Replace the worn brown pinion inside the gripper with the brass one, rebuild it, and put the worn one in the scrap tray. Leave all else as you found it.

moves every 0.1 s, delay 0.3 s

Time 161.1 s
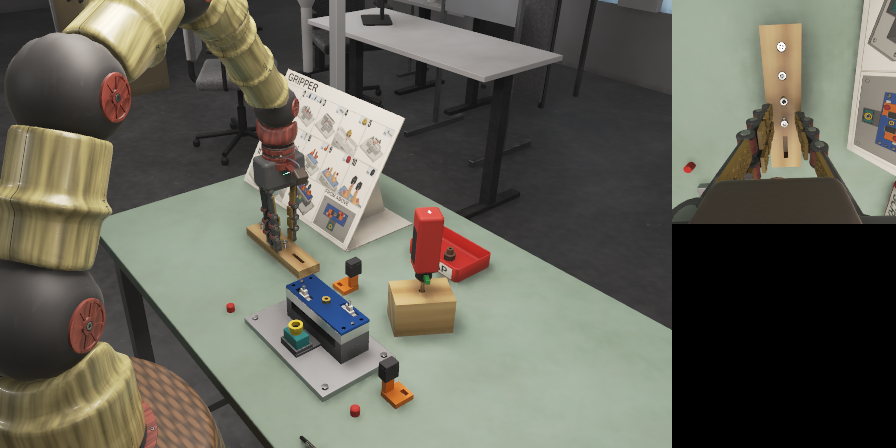C531 R473667530500600500581500559029e450531452

hold
hold
R499498498500500500497
R499498498500500500497
R500498498501500500497
R500498499501500500497
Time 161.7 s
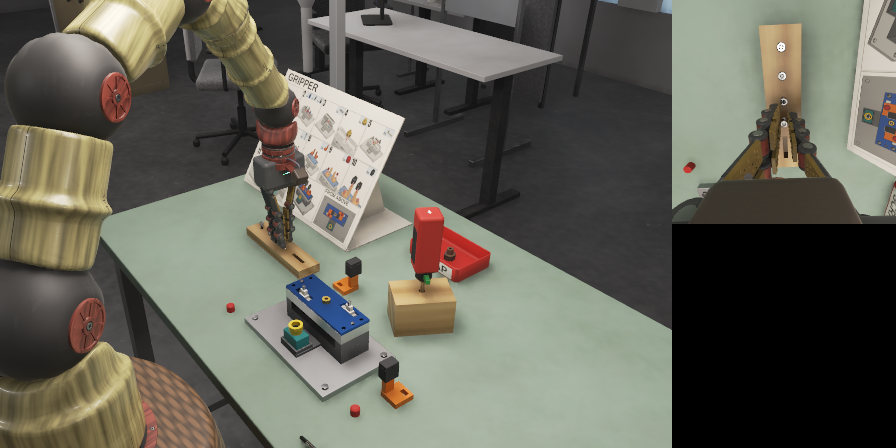C531 R473667530500600500581500559010e450531452

R500498499500500500497
R500498499500500500497
hold
hold
R500490498
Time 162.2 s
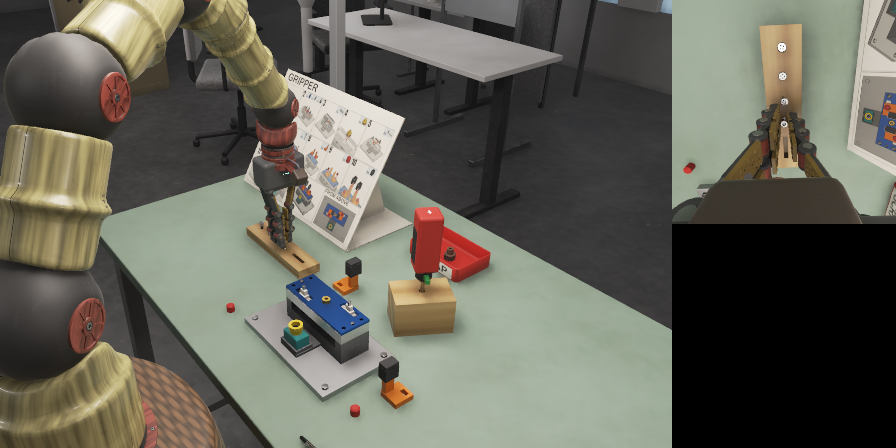C531 R473667529500600500581500559010e450530452

R500481498
R500472499
R501468496
R504462488
R507459478
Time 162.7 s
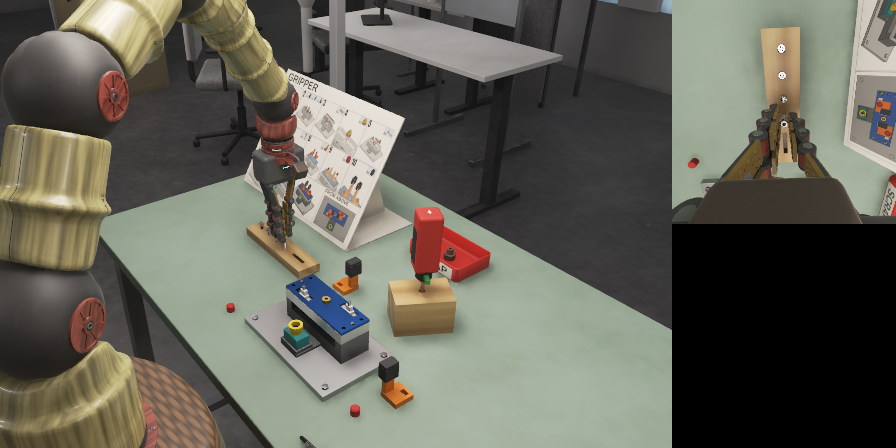C531 R473663530500600501581499559010e449528451

R511461465
R514465456
R515470452
R515473451
R516477450498499501500
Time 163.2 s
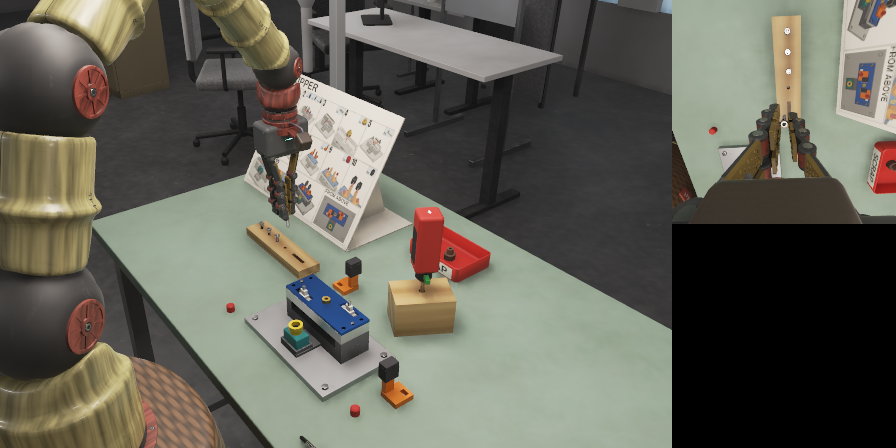C531 R477644519500600502581499559010e448516438

R516481449
R516492450
R514504454
R510522467
R505533482
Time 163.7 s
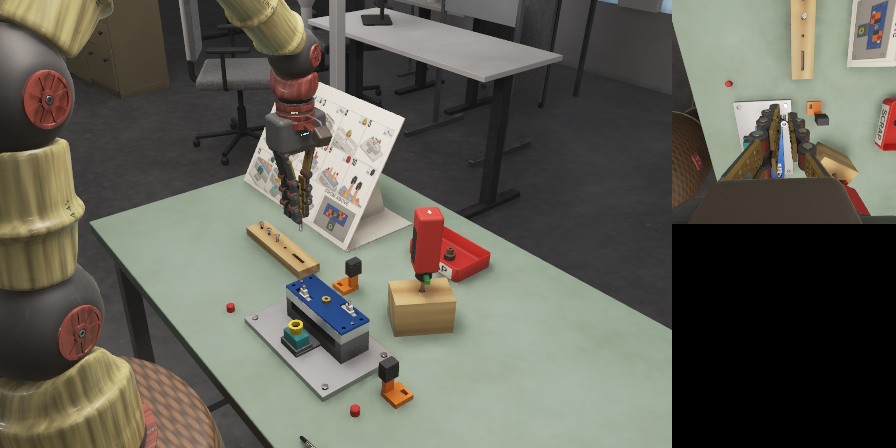C531 R485633494499600501581500559010e447503418

R502534493
R500524498
R500511498
hold
hold
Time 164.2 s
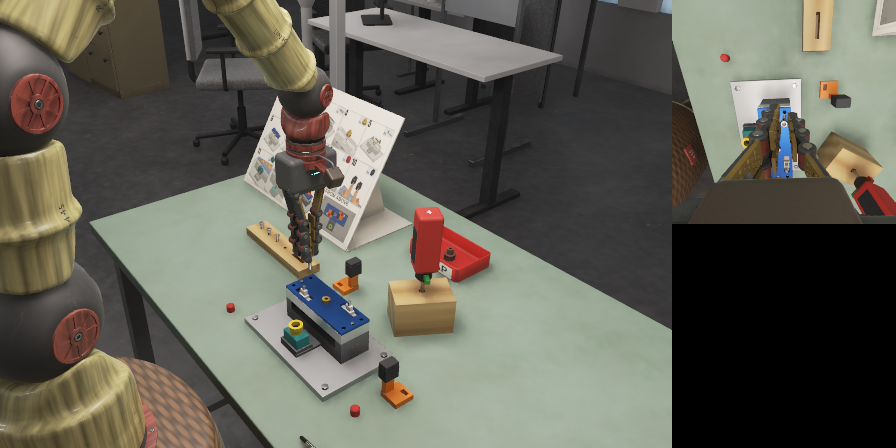C531 R488646482499600500580501559010e450505416

hold
R500500499
R500502499
R500503499
R500503498
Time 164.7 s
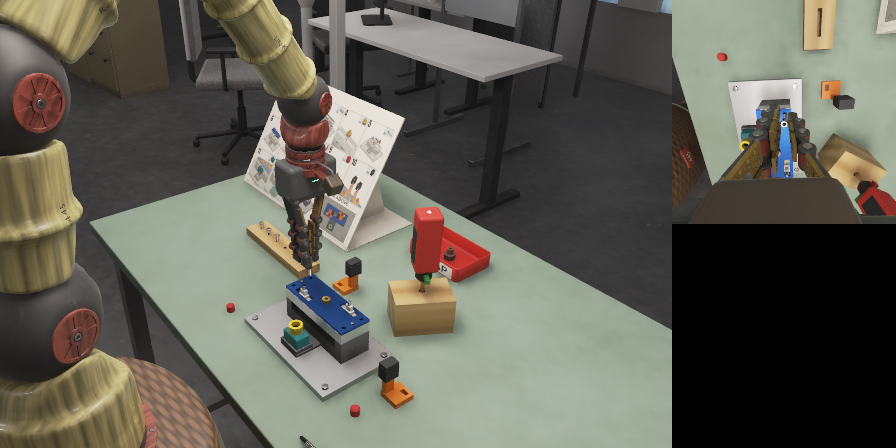C531 R488648482500600500581500559010e451506417

R500502498
R500502498
R500503499
R500504499
R500504499501499499500
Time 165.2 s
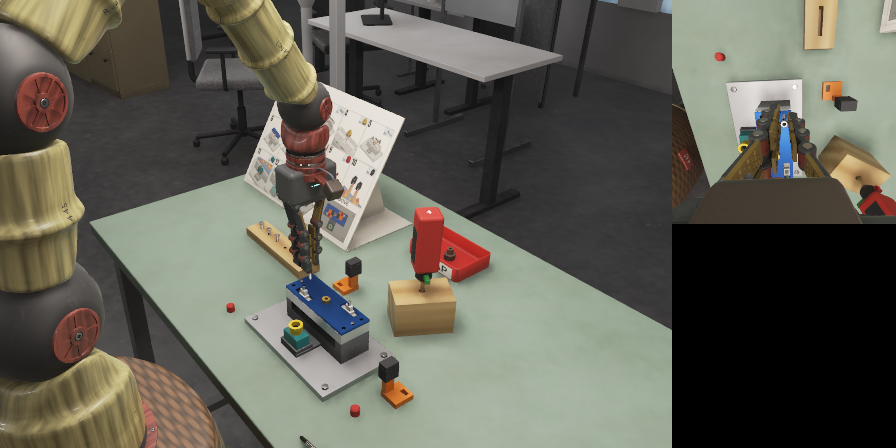C531 R488650482499600500581500559010e452507418

R500503499
R499503498500500500500
R499503498
R500504499
R500504499
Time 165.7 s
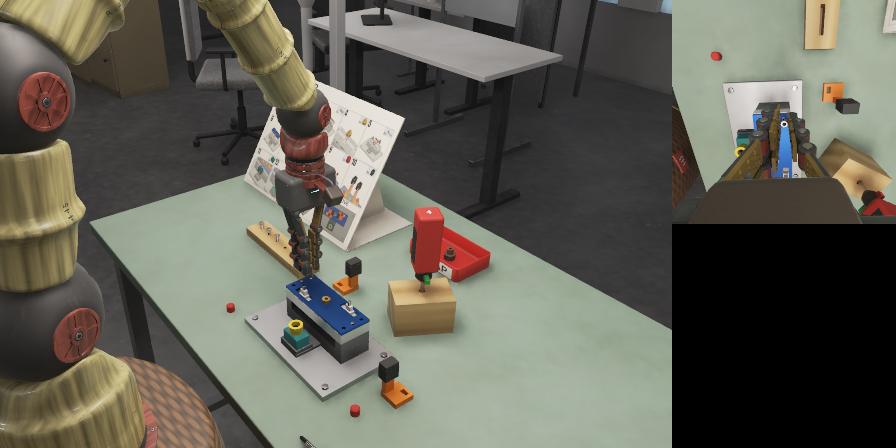C531 R488653482500600501580499560010e452508419

R500503498
R500501498
R500498498
hold
hold
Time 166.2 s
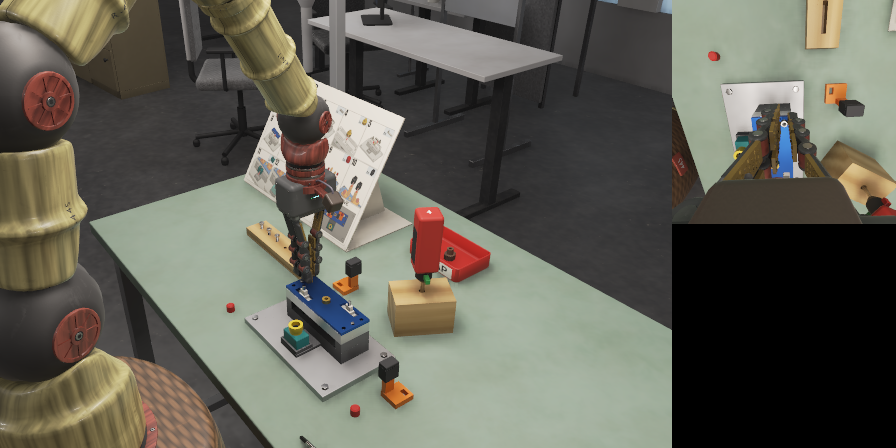C531 R488655482500600500580500560010e453509421

hold
hold
hold
R500498498500500500510
hold
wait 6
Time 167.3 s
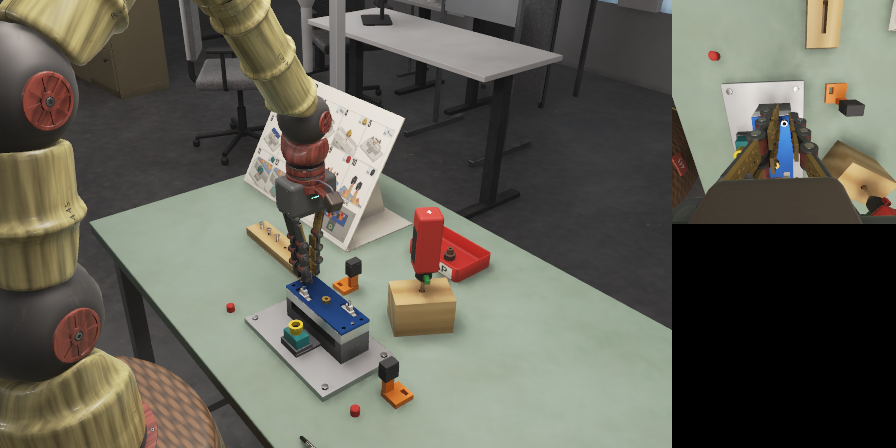C531 R488655482500600500580500560016e453509420

R500490499
R499480500500500500510
R498471504
R496470509
R491479525
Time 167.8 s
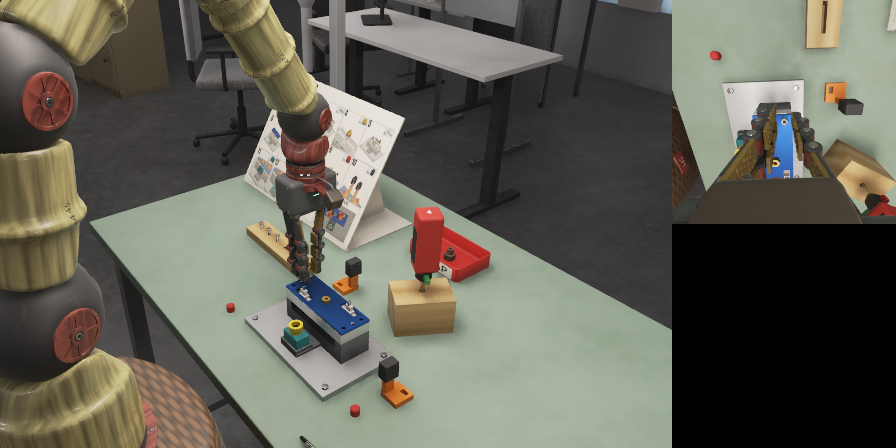C531 R488653482500600500580500560020e453508420

R485492541500500500500
R482504550
R482509551
R482510549501501500500
R482510548
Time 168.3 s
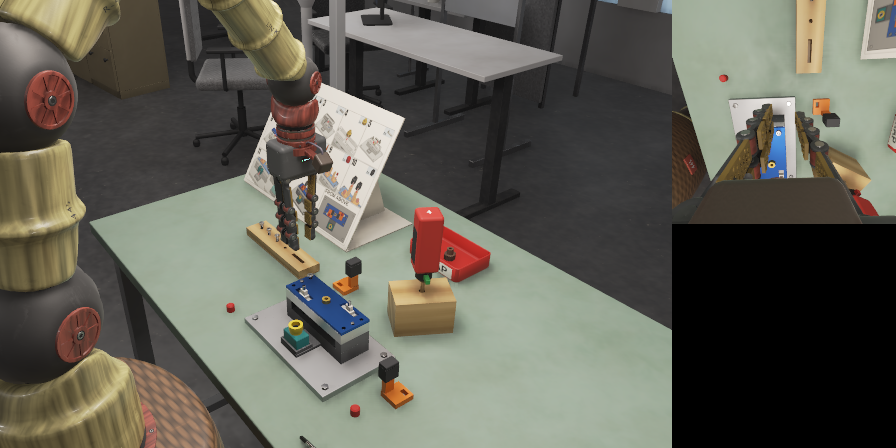C531 R482644498500600500580500560030e449508425

R481512547
R482515547
R483521545
R486526539
R491526524
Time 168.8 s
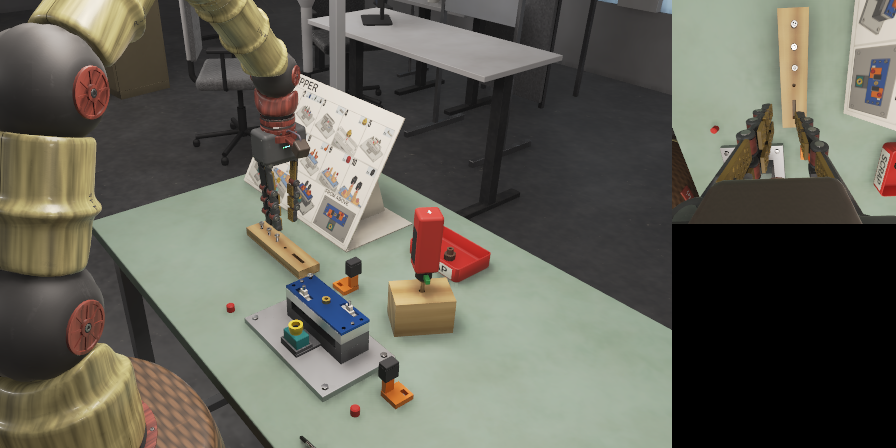C531 R474650522500600499581500559030e448517439

R496521509
R499511500
hold
hold
hold
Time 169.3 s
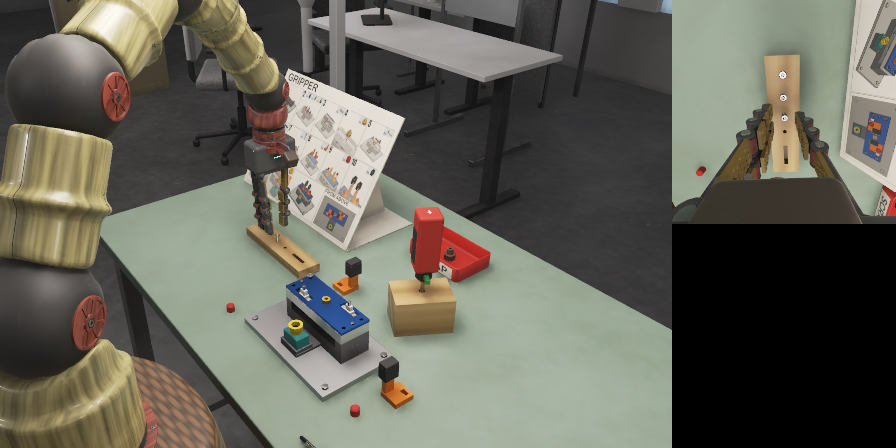C531 R468663536500600499581500559030e447530454

R501504499
R501508499
R501509498
R500506498
hold
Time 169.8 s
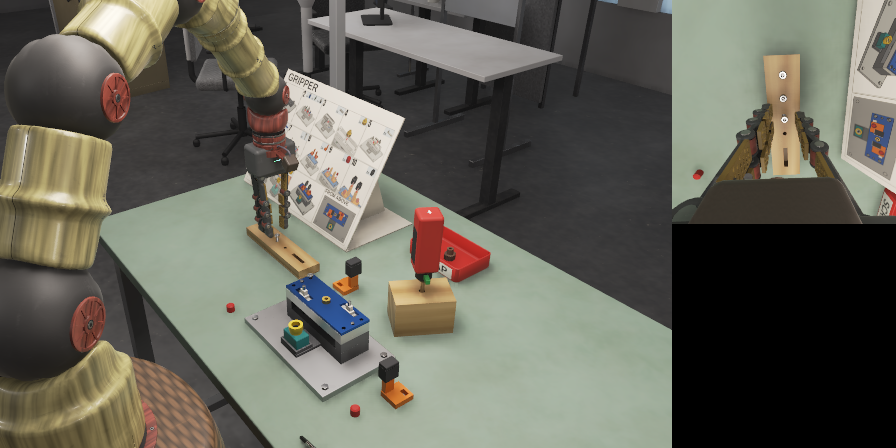C531 R469664536500600500581500559030e447531454

hold
R500498499
R500499499500500500478
hold
hold
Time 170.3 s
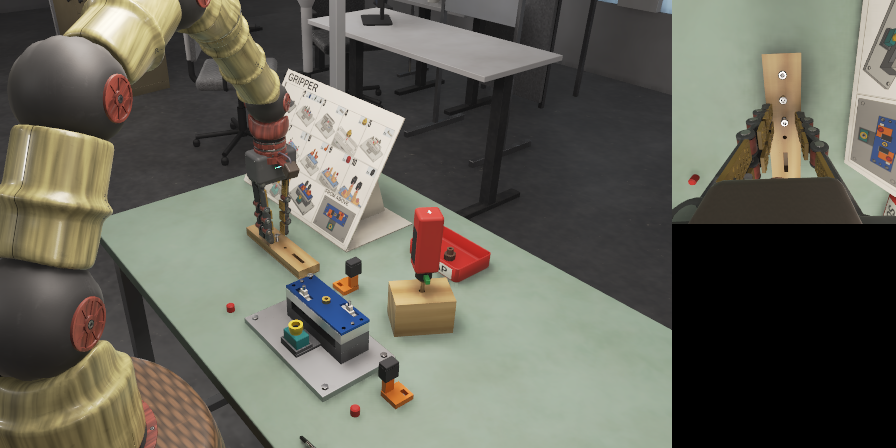C531 R469667536500600500581500559030e447533455

hold
hold
hold
hold
hold
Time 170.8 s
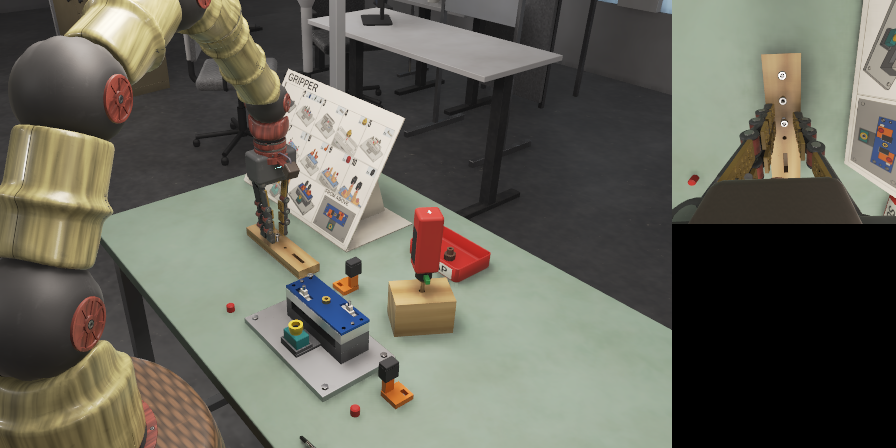C531 R469667536500600500581500559020e447533455

hold
R500498498500501500497
R500498498500500500497
R500498498500500500497
R500498499500500500497
R500498499500500500497
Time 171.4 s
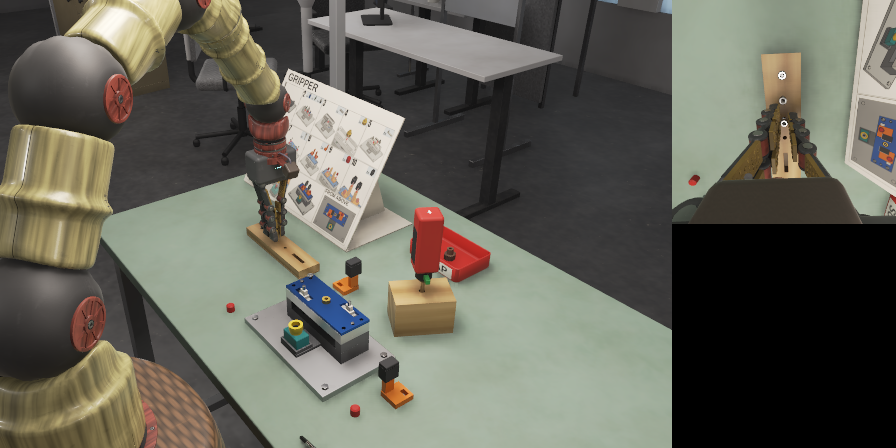C531 R469667536500600500581500558010e447533455

R500498499500500500497
R500498498501500500497
R500498498501500500497
R500498498500500500497
R500498499500500500497
R500498499500500500497
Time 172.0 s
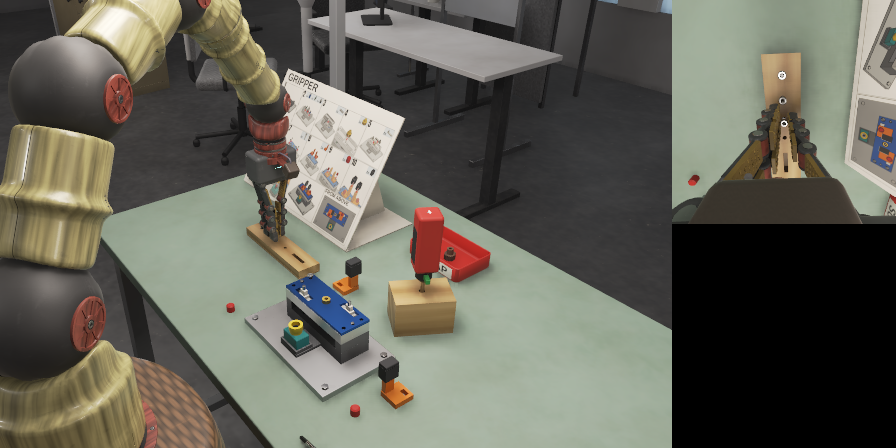C531 R469667536500600500581500559010e447533455

R500494499500500500497
R500487499500500500497
R500478499500500500497
R499471498
R501466493
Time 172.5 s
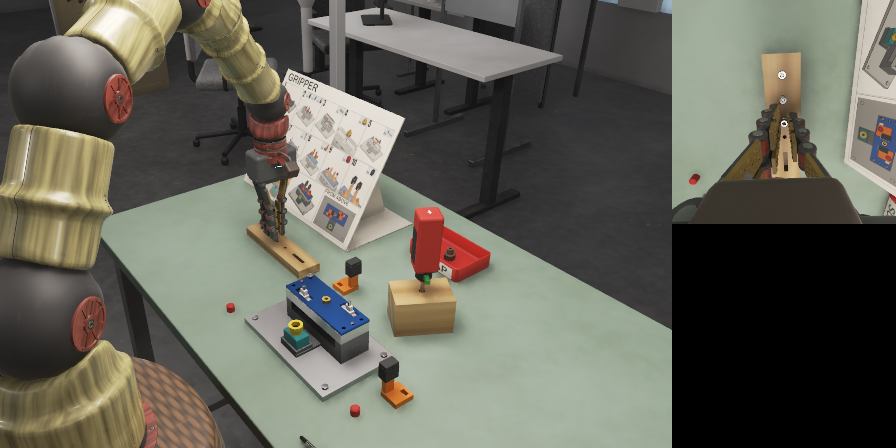C531 R469666536500600500581500559010e447533455

R503462483
R506462471
R508466460
R510472452
R511476449
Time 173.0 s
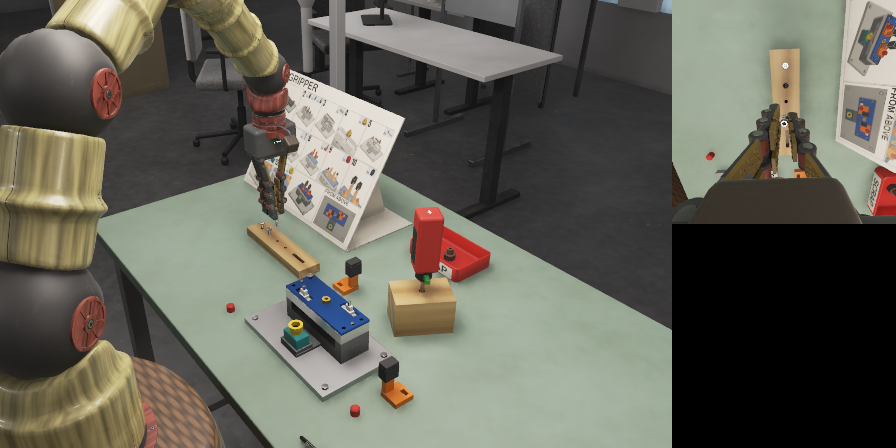C531 R470651532500600501581500559010e446524448

R511477449
R510479448499499500500
R510481448
R511484447
R511491447
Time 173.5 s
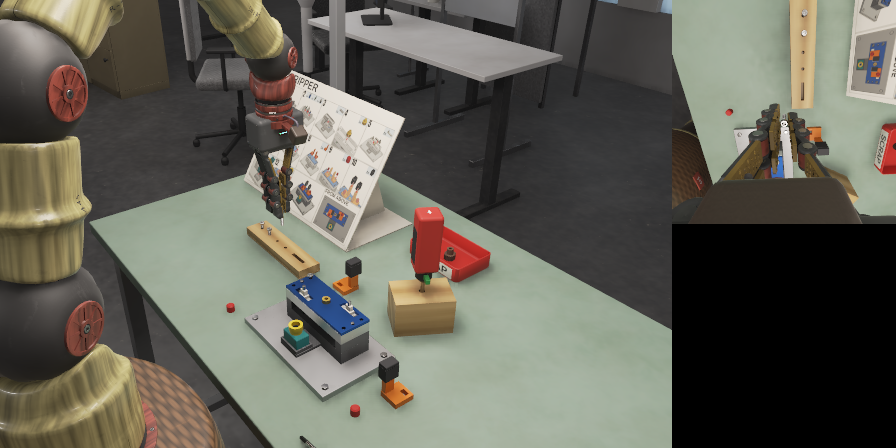C531 R475637507500600501581499559010e445509428

R511502448
R509516459
R505529475
R502533488
R501528496
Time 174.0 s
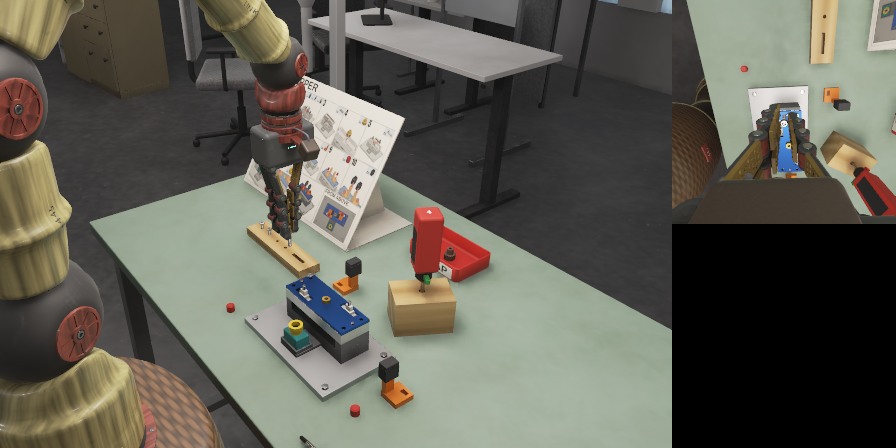C531 R480634481500600501580499559010e443499408

R500516498
R499505497
R499499497501500500497
R500498498500500500497
hold
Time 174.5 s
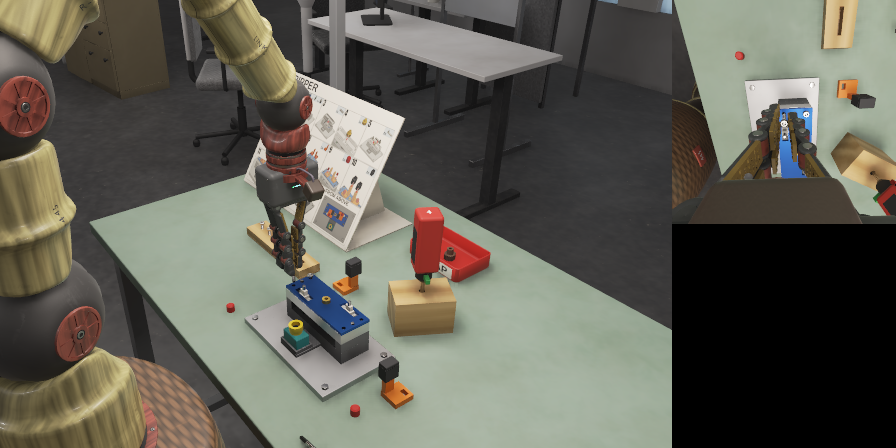C531 R481648477500600500581500559010e447503412

hold
hold
hold
hold
R500501498
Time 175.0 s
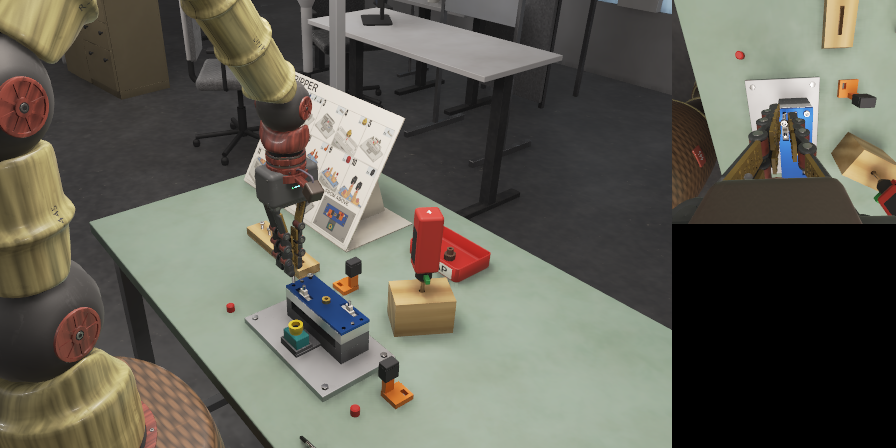C531 R481648477500600500581500559010e447503412

R500503498
R499504499
R499503499
R500503498
R500503498
R500503498
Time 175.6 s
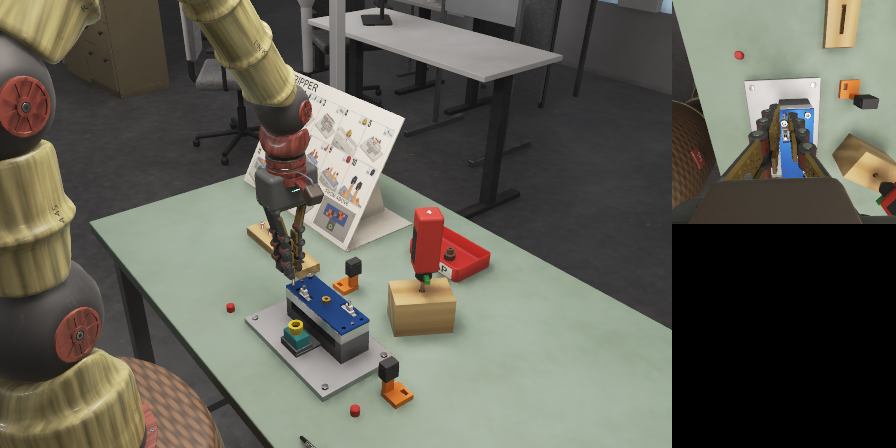C531 R481649477500600500581500559010e447504413

R500503499
R500503499
R500503499
R500503499
R500504498
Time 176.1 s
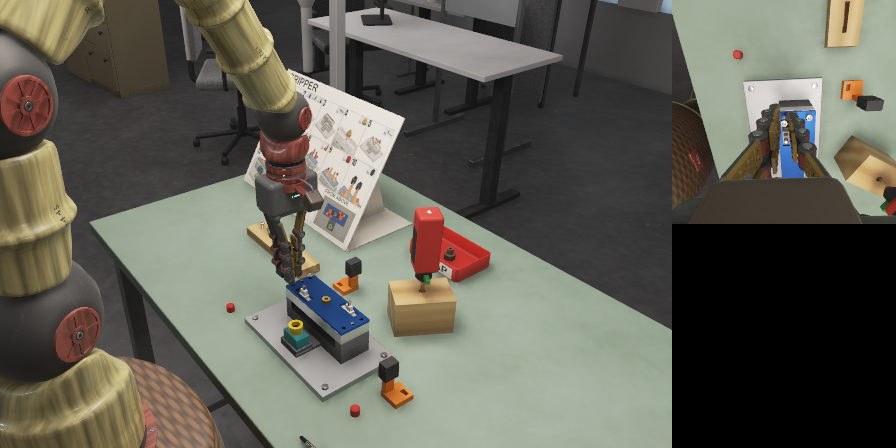C531 R481652476500600500581500559010e448505415

R500504498
R500503498
R500501499
hold
hold
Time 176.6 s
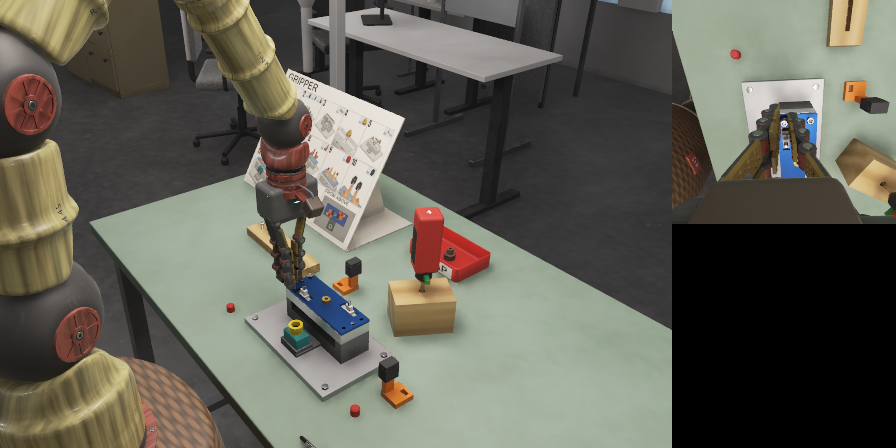C531 R481655476500600500581500559010e449506416

hold
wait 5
R499498498500499501514
R499498498500499501510
hold
hold
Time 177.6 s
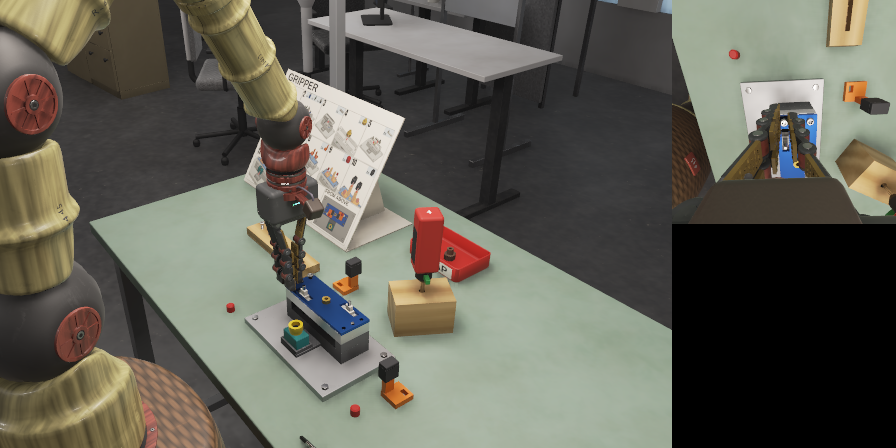C531 R481655477500600500580500559010e449506416

hold
hold
hold
hold
hold
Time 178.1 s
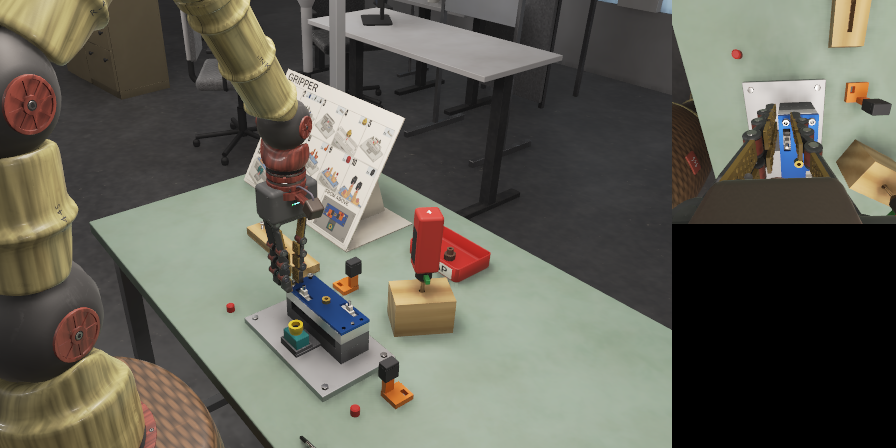C531 R481655476500600500580500560020e449506416

R500490499
R500480499501500500510
R499471503
R497470509
R494478526
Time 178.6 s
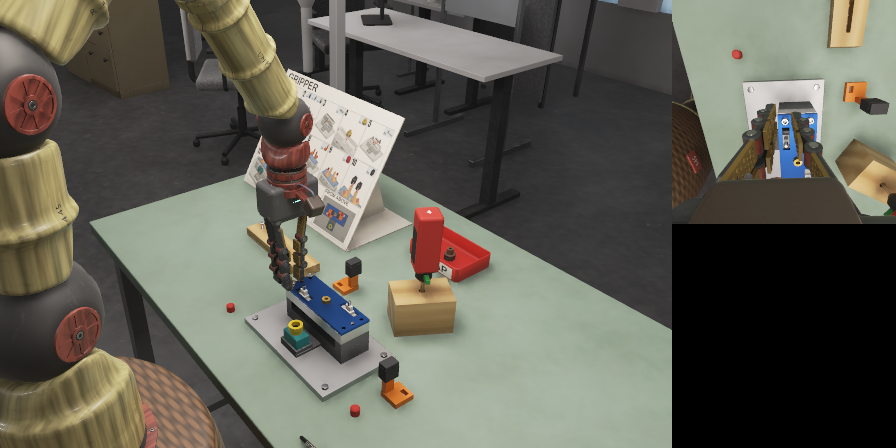C531 R481652477500600500580500560020e448505414

R490490541499501500500
R487501550
R486506552
R486507551
R486508549
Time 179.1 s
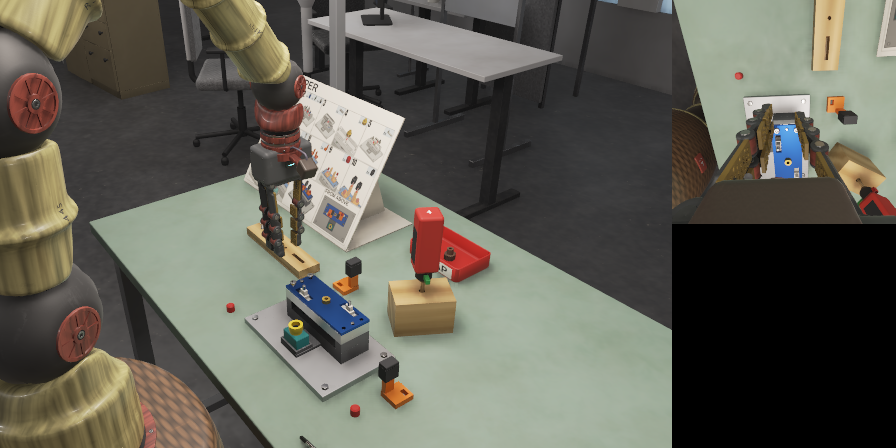C531 R478643489500600500581500559030e446504416

R486509549
R487510550
R487511551
R487513550
R488519546
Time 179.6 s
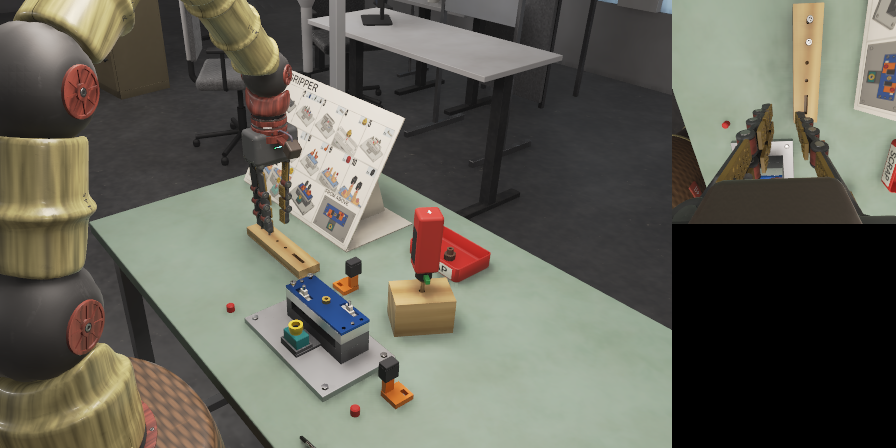C531 R470648517500600499581501559030e446514436

R489524539502501500500
R494525524
R498520509
R500510500
hold
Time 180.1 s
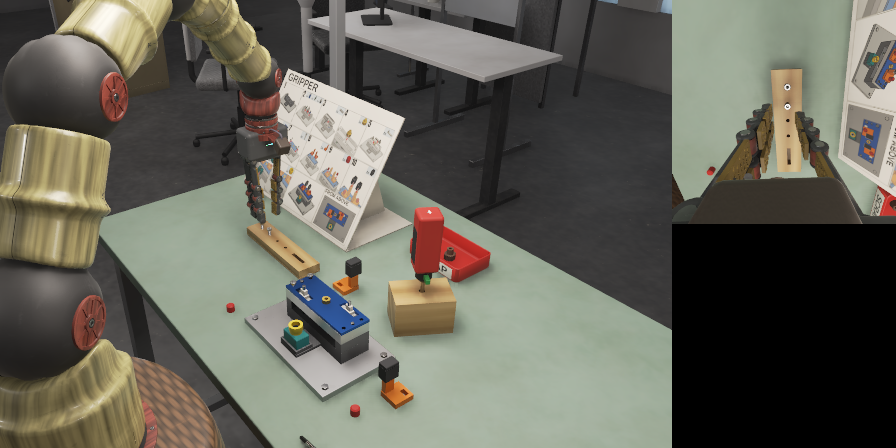C531 R464659541500600499581501559030e445530454

hold
hold
R501504499
R501508499
R500509498
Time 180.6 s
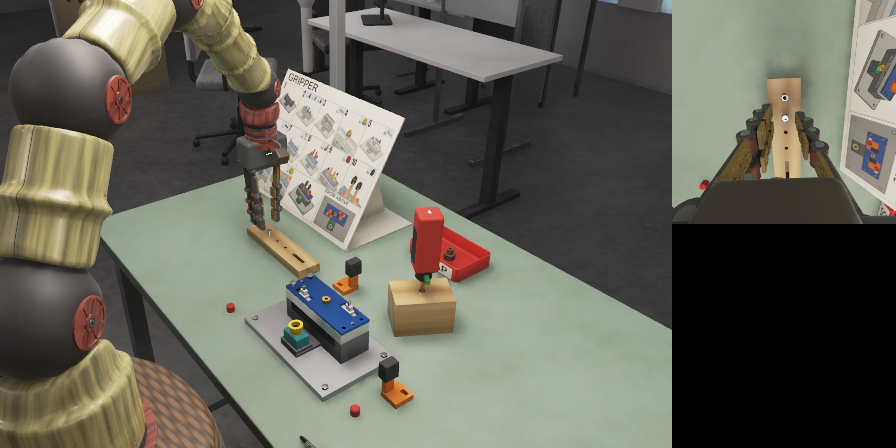C531 R464663542500600500581500559030e445534457

R500506499
hold
hold
R500498498500500499478
hold
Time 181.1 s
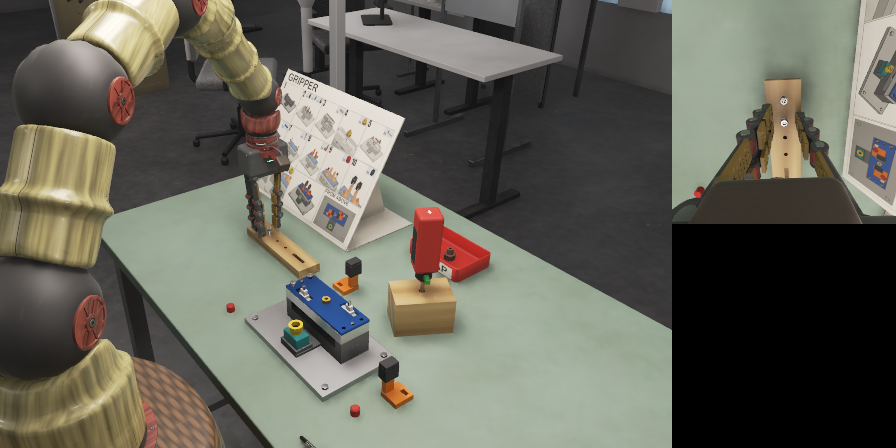C531 R464667543500600500581500559030e445536459

hold
hold
hold
hold
hold
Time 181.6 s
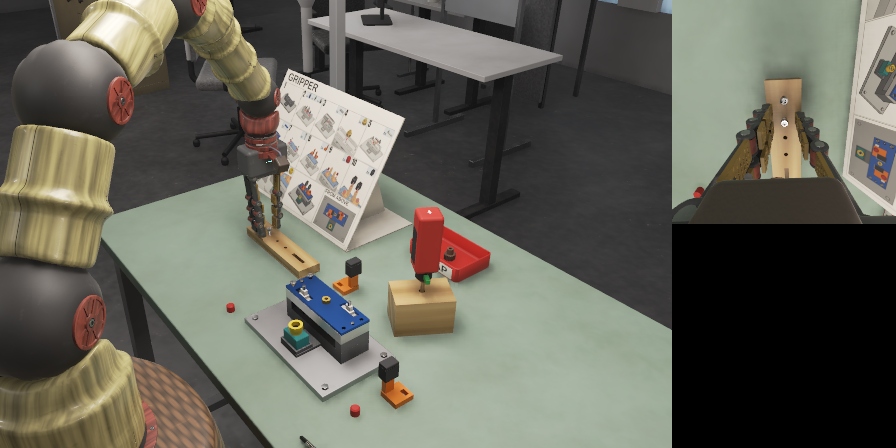C531 R464667542500600500581500558028e445536459

hold
R500498499500500500496
hold
R500498499500500500504
hold
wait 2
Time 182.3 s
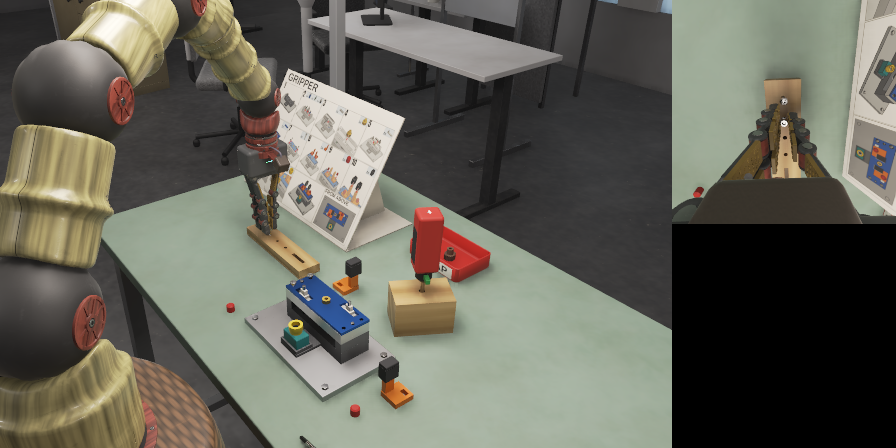C531 R464667543500600500581500559010e445536459

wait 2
R500490498
R500482498
R500473499
R501468497
R505464488
R511463476
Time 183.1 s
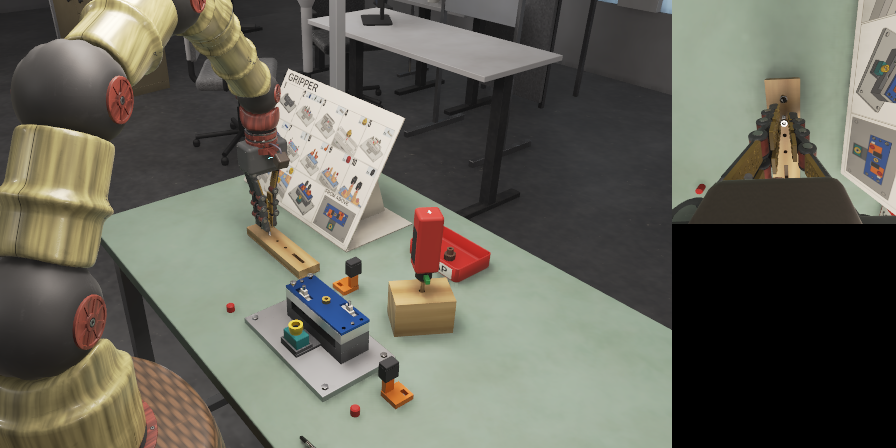C531 R464664543500600500581500559010e445535458

R518468463
R523474455
R525481451
R525484450499499501500
R525486450
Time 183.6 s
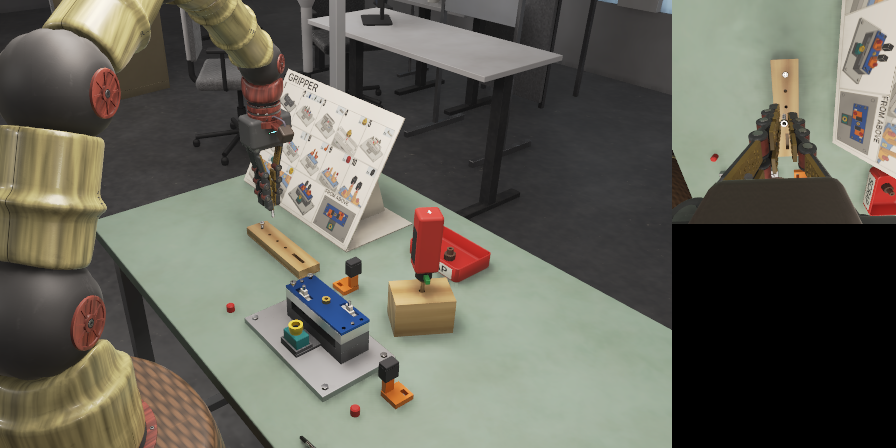C531 R468648534501600501581499559010e445522447

R525485450
R525486449
R525485449
R525486449
R526486449
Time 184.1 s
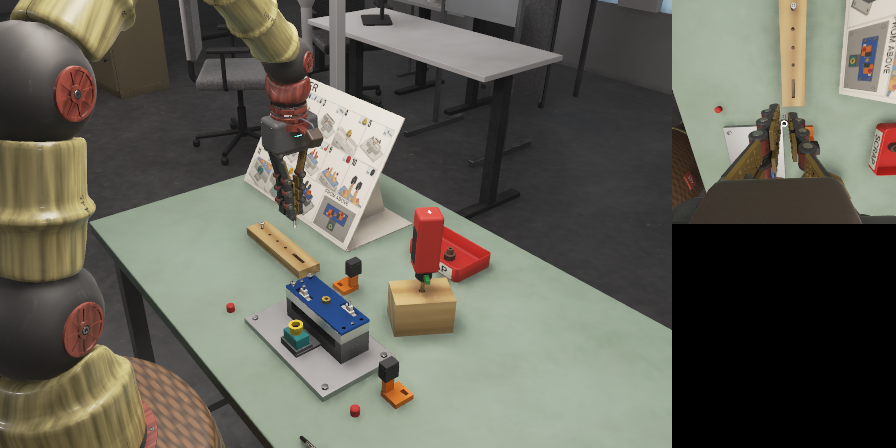C531 R482640509499600501581500559010e449510429

R526486449
R526486449
R526490449
R526495449
R525504451
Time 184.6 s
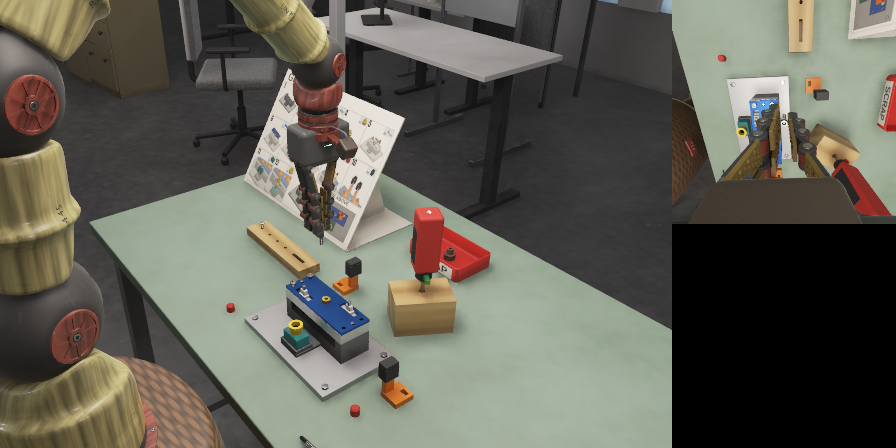C531 R495633482499600501581500559010e450501411

R523515455
R515529468499499499500
R508536482
R503533493
R500523498
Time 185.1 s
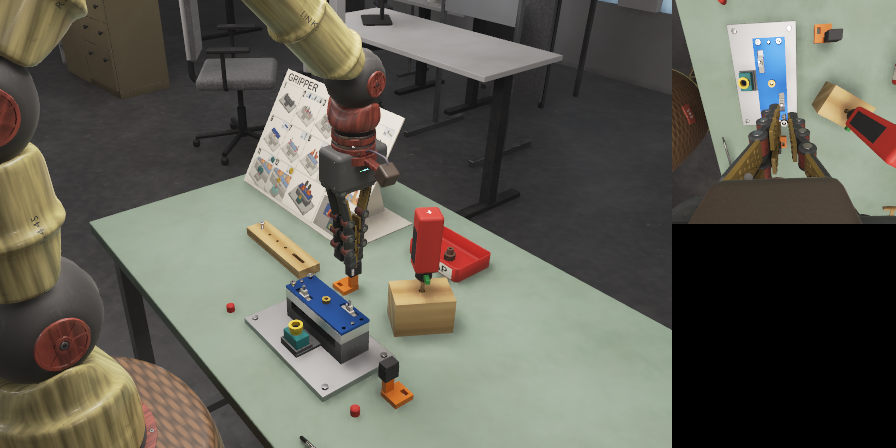C531 R508633458499600501581500559010e451499399

R499511499
hold
hold
hold
R501499499
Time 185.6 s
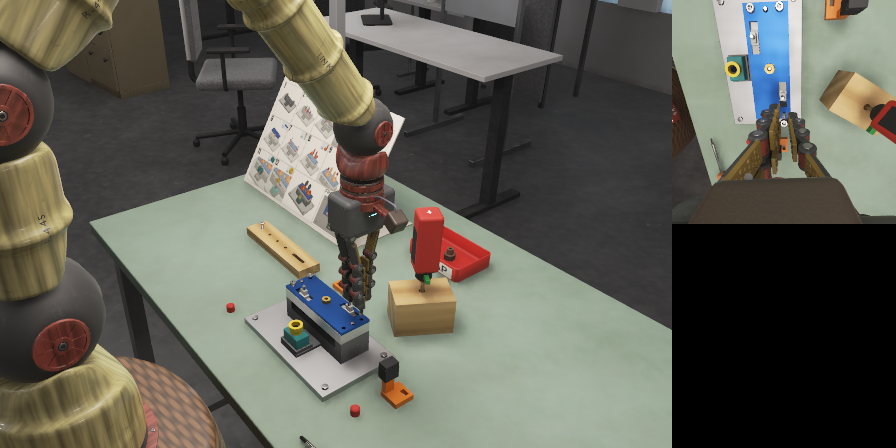C531 R510648453500600500580500560010e457503403

R501501499500500501500
R501503499
R501504499
R500503499
R500502499
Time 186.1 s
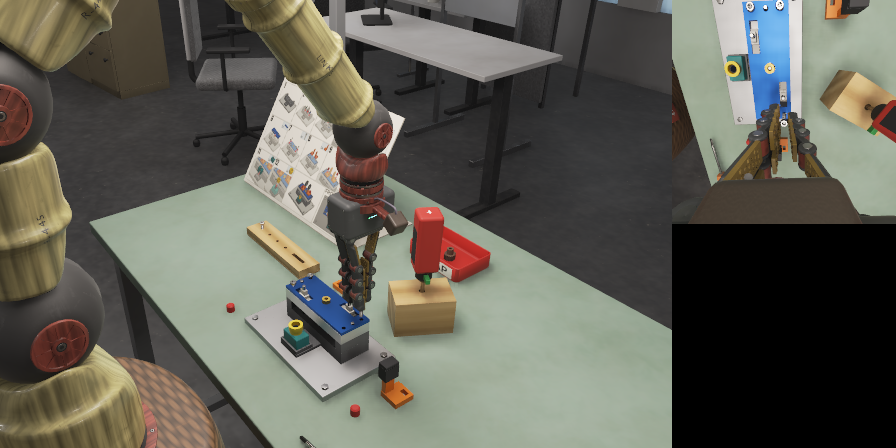C531 R510648453500600500580500560010e458503403

R500503499
R500503499
R500504499
R500504499
R500504498
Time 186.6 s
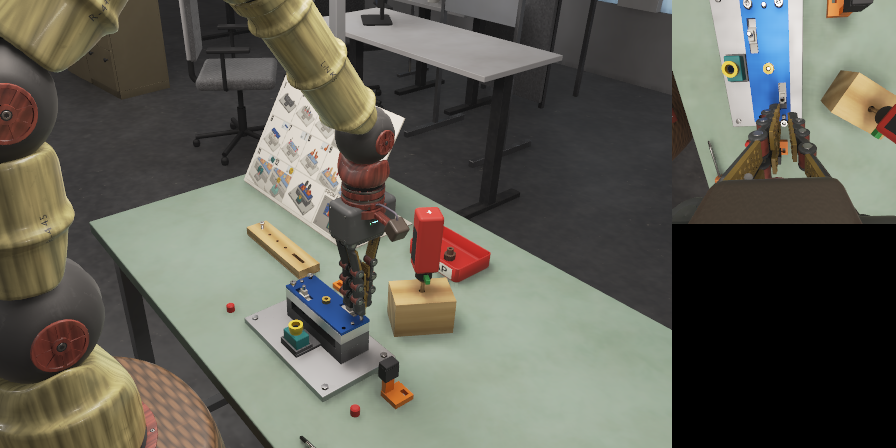C531 R510651453500600500580500560010e459504405

R499503498
R499503498
R499504499
R500504499
hold
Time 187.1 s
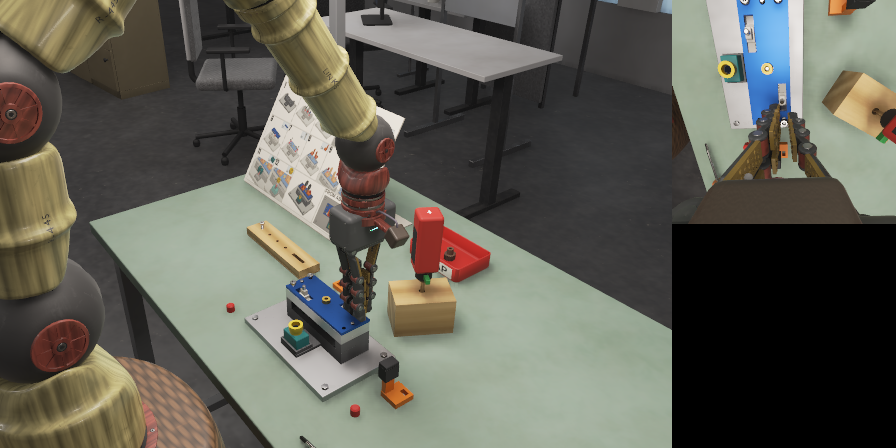C531 R510653453500600500580500560010e460506406

hold
hold
hold
hold
hold
hold
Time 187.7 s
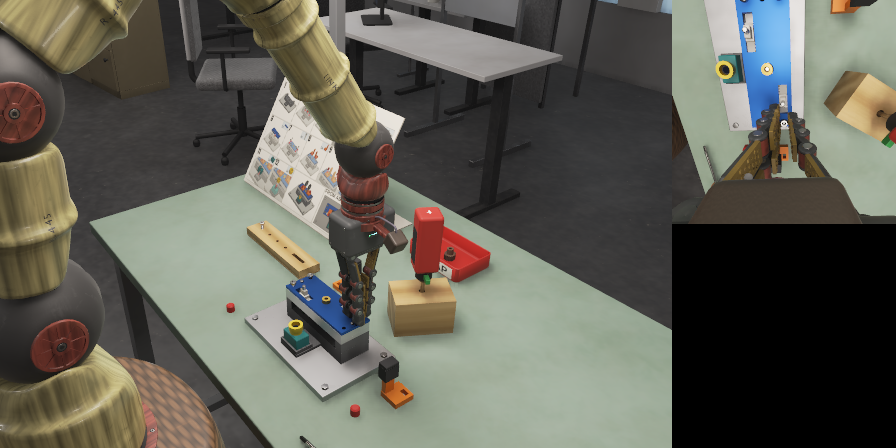C531 R510655453499600500580501560010e461507407

hold
R500498499500500500514
R500498499500500500509
hold
hold
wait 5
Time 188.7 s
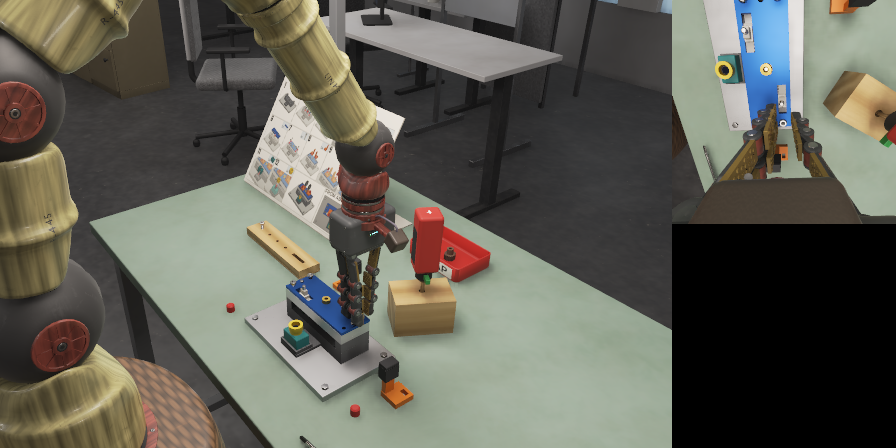C531 R510655453500600500580500560019e461506407

R500490499
R499480500501500500511
R498471504
R494469510500500500500
R486476526
R478488541
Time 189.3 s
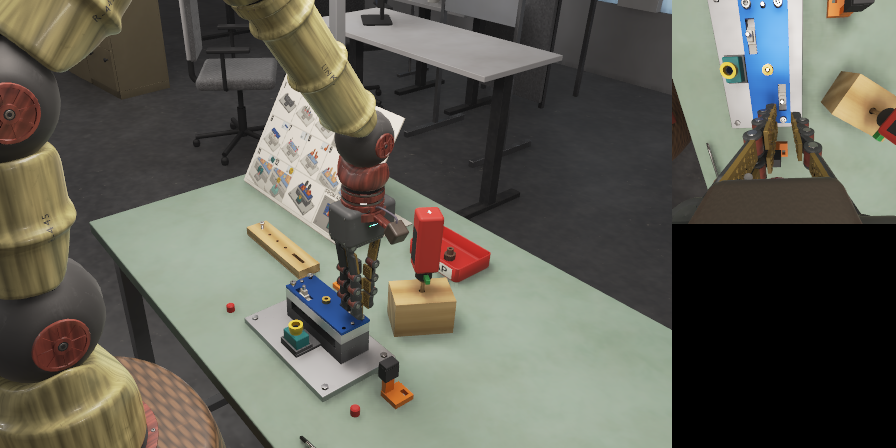C531 R510650454500600500580500560019e459505405

R474498549
R473503550
R472506549
R473506549501501500500
R473505549
